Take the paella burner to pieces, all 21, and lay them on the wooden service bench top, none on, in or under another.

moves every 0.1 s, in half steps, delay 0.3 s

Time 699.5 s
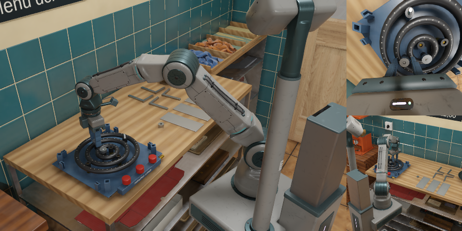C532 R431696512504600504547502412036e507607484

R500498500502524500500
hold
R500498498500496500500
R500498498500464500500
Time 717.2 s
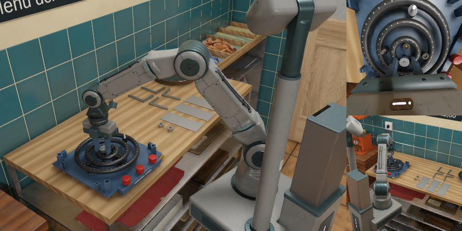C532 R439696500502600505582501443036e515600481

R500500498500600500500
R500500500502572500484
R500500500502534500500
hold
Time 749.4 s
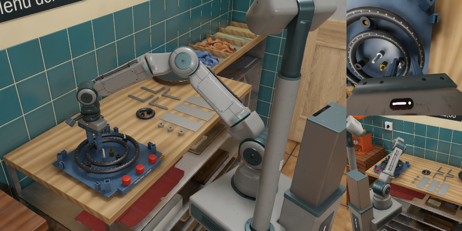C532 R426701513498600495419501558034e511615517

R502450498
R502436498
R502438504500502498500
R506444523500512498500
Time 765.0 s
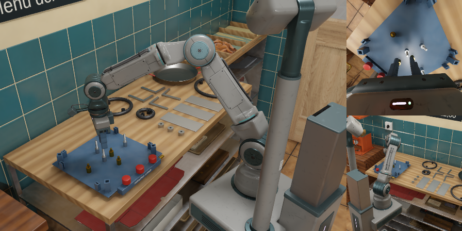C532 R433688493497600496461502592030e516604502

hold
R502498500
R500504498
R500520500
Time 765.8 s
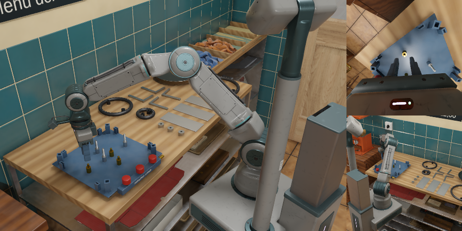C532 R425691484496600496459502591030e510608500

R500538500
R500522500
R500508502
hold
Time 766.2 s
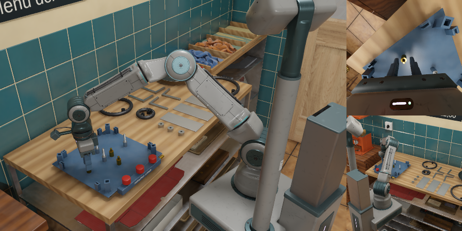C532 R424703485496600496459502591030e506612502

R502498500500500500481
hold
hold
R500500502
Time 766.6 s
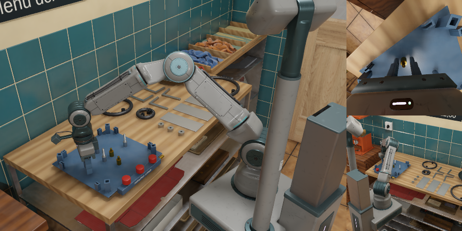C532 R424705485496600496459502591030e506613502

hold
hold
R500470502
R502438502
R503422506
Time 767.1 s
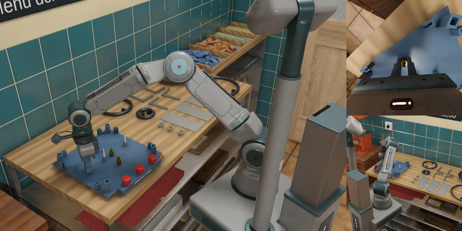C532 R425705485496600496459502591015e506613502

R507424515
R525436531
R544450548500502500500
R565466575500506500500
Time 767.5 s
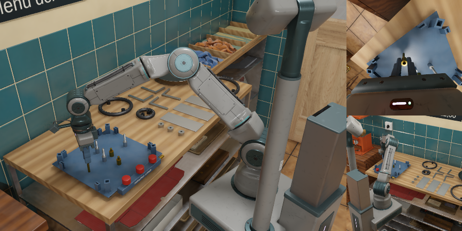C532 R425691486496600496459502591015e511608501

R577478594500508500500
R583490600500510500500
R583498600500512498500
R583506600500512498500e564476524
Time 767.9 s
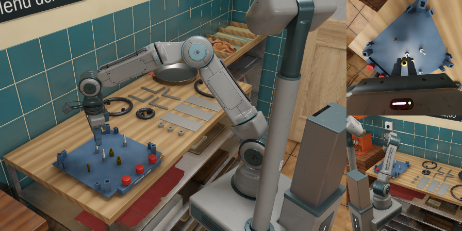C532 R436683499495600497461501592015e520601504

R580516602500510500500
R580526602500510500500
R577536600500510498500
R575546596500510498500
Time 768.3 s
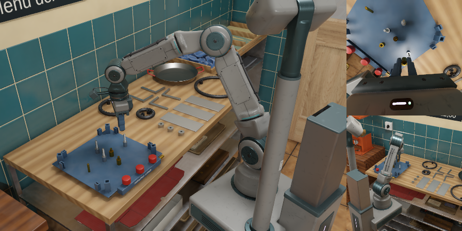C532 R454683521495600497469502595015e536593509

R572554591500510500500
R561566576500508500500
R548576561500506500500
R529572535
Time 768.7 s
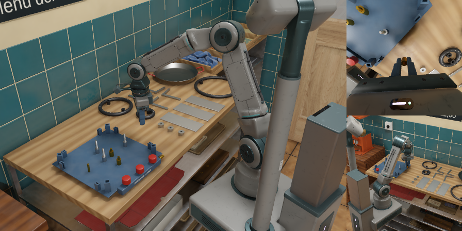C532 R473694545495600497478502597015e547592516

R511558513
R502532502
R500510500502500500514
hold
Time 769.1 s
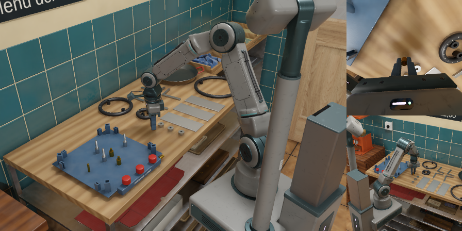C532 R480709554495600497480502598015e546597523

hold
hold
hold
hold
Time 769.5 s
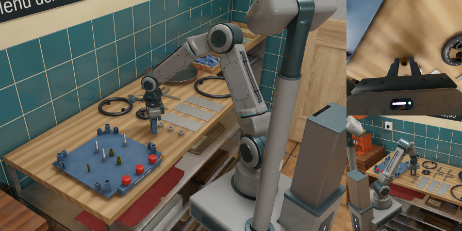C532 R480710554495600497480502598029e545597524

R498470500
R498440498
R494424483500498500500
R485422466500496500500
R472430439500492500500
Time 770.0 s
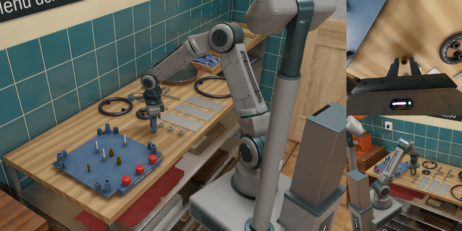C532 R480704553495600498480501598029e547595521

R460446416500488500500
R450464399498486498500
R444480390498486498500
R443494386500486500500e471502483
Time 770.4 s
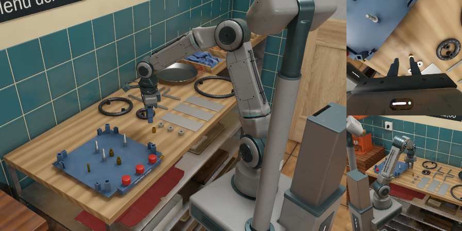C532 R474689541495600497474501597029e549589511

R445504386500486500500
R446510390500488500500
R448514394500490500500
R456514411498492502500
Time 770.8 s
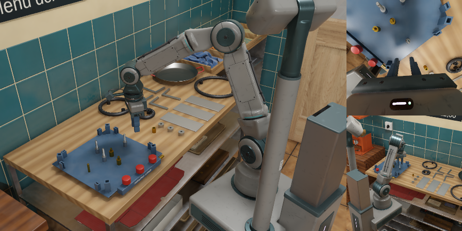C532 R462687516496600497464502593029e542590507

R466512432
R481506464
R493502487500500500500
hold
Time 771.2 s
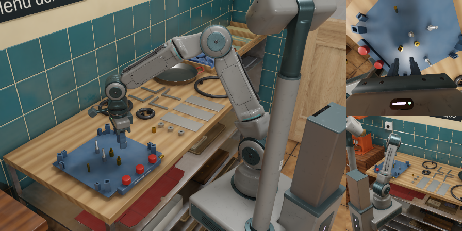C532 R452690497496600496459502591029e533593504

hold
hold
hold
hold
R502500502
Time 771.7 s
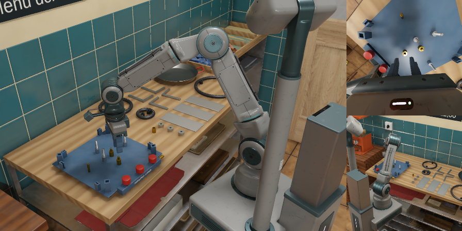C532 R451690495496600496459502591029e532593503

hold
hold
hold
R500518500
R498538500
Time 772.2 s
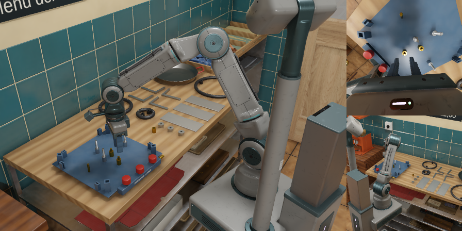C532 R451690495496600496459502591029e532593503

R496552500
R498554500
R500548500
R500540500
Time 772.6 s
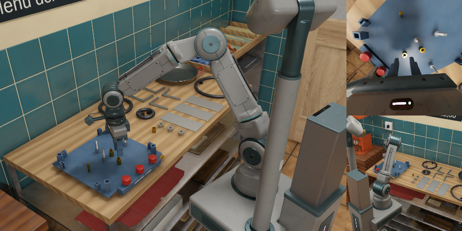C532 R451697495496600496459502591029e529595505

R500524500
hold
hold
R502498500500500500482
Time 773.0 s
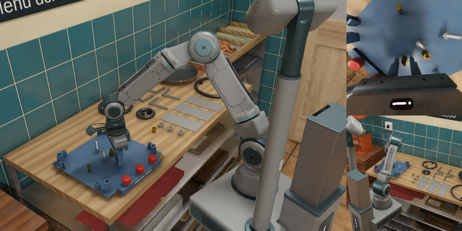C532 R451706495496600496459502591029e525598506

hold
hold
hold
hold
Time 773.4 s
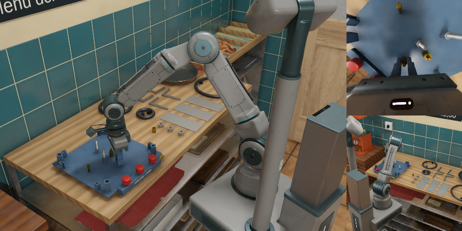C532 R451706495496600496459502591015e525598506

hold
R500466500
R500434502
R506428505
R509438511
R525456533500502500500
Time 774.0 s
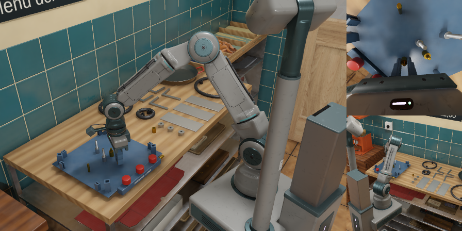C532 R451703495496600496459502591015e527597506

R545472557500504500500
R565486581500508500500
R575498598500512500500
R580514606500516500500
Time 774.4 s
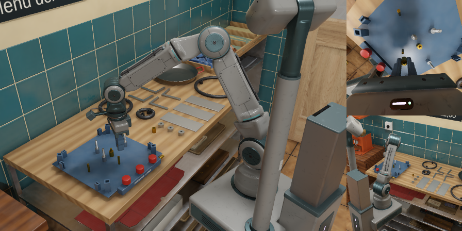C532 R455689500496600496460502592015e537591503

R582526608500516500500
R582536604500516498500e538498526
R581544598500516498500
R570556587500512500500
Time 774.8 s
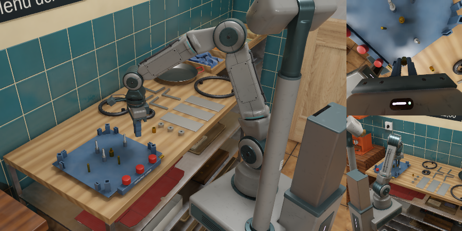C532 R471690522495600497469502595015e549587505

R554562570502508500500
R532560543
R512552517500502500500
R504532502
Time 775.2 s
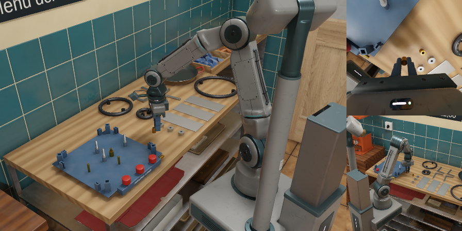C532 R486699540495600496478502598015e553588511

R500510500500500500514
hold
R500498500
hold
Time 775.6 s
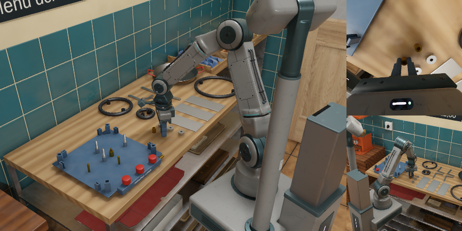C532 R491710546495600497480502598015e551591517

hold
hold
R500472500
R498444500
R489426491502498500500
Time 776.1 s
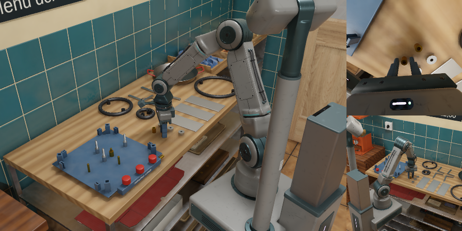C532 R491710546495600497480502598029e551591517

R474422481500496500500
R449430463500492500500
R431448447500488498500
R414468431500486498500
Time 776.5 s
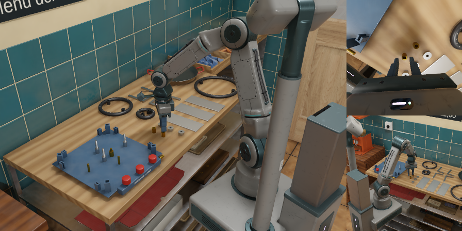C532 R489697545495600498479501598029e555587510

R407482425500486500500
R405492424500486502500
R405502424498486500500
R407510425498488500500
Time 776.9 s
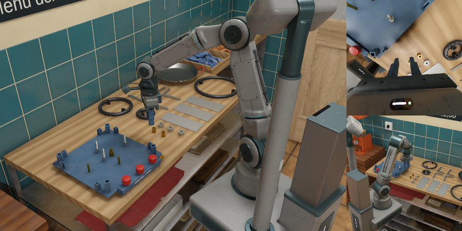C532 R475688534496600497472502596029e550588508

R412514429500490502500
R427514441500492502500
R444512454e451530503
R468508477
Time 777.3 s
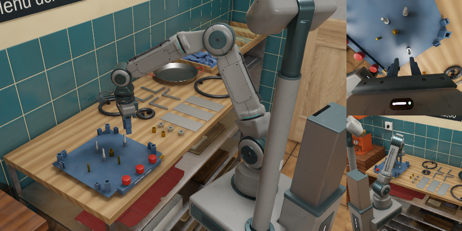C532 R452688516497600496461502592029e533595509

hold
R500500500
hold
R500500500
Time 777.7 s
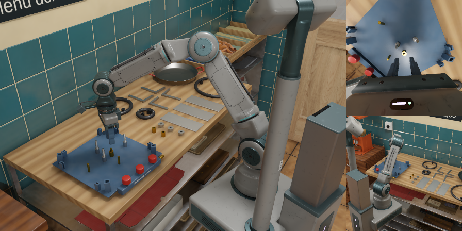C532 R442690508497600496459502591029e526599510

hold
R500510500
R500528500
R500544502
R500552500
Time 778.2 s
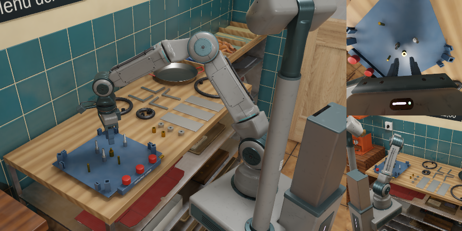C532 R442690508496600496459502591029e526599510

R500550498
R500544498
R502532500
hold
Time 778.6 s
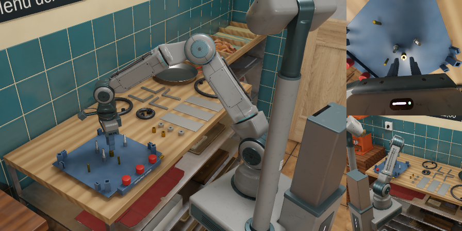C532 R442699508496600496459502591029e523602511

hold
hold
R500500500500500500482
hold
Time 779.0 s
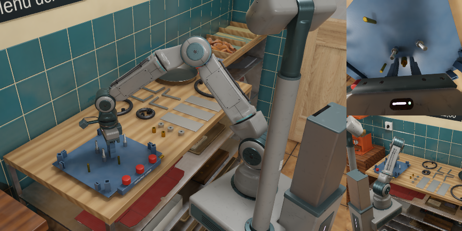C532 R442706508496600496459502591029e521604512

hold
hold
hold
hold
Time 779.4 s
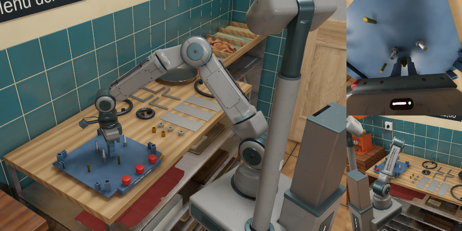C532 R442706508496600496459502591015e521604512

R500470500
R498442502
R502432502
R508440505
R525456512
R548470523500502500500
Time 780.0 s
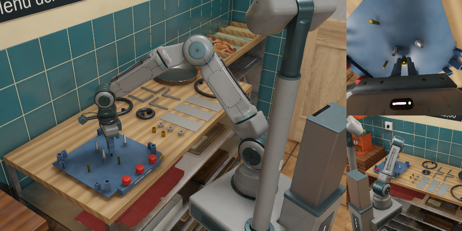C532 R442699508496600496459502591015e523602511

R575484539500506500500
R594494549500510500500
R607506555500512498500
R611514555500512498500
